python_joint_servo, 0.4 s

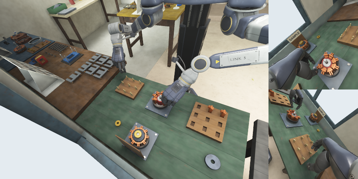R joints 102 59 -76 127 79 -83 -12, 345 -296 928, 0 0 -100, 87 50 0, 52, tips 15 14 124, 24 81 126, 6 80 125, -10 40 66, -21 39 59. L joints 41 95 -106 117 52 -47 73, 442 46 896, -2 -15 -99, -92 40 -5, 8, tips 15 -30 124, 15 -63 126, 6 -44 74, -10 -41 66, -21 -39 59. Torso joints 526. Base. Camera 780 165 1441, -46 -45 -77, -53 83 -17
right.servo_j([1.783, 1.027, -1.321, 2.217, 1.384, -1.440, -0.216])
right.gripper.move(0.052)
right.move_thumb(0.015, 0.014, 0.124)
right.move_index(0.024, 0.081, 0.126)
right.move_middle(0.006, 0.080, 0.125)
right.move_ring(-0.010, 0.040, 0.066)
right.move_little(-0.021, 0.039, 0.059)
left.servo_j([0.720, 1.666, -1.852, 2.039, 0.900, -0.812, 1.280])
left.gripper.move(0.008)
left.move_thumb(0.015, -0.030, 0.124)
left.move_index(0.015, -0.063, 0.126)
left.move_middle(0.006, -0.044, 0.074)
left.move_ring(-0.010, -0.041, 0.066)
left.move_little(-0.021, -0.039, 0.059)
torso.move(0.526)
base.move(0.000, 0.000, 0.000)

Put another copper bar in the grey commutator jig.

right.servo_j([1.780, 1.029, -1.318, 2.217, 1.387, -1.441, -0.213])
right.move_thumb(0.015, 0.015, 0.124)
right.move_little(-0.021, 0.039, 0.058)
left.servo_j([0.808, 1.772, -1.874, 1.986, 1.314, -0.555, 0.691])
left.gripper.move(0.009)
left.move_thumb(0.014, -0.030, 0.124)
left.move_index(0.015, -0.064, 0.126)
left.move_ring(-0.010, -0.040, 0.066)
left.move_little(-0.021, -0.039, 0.060)
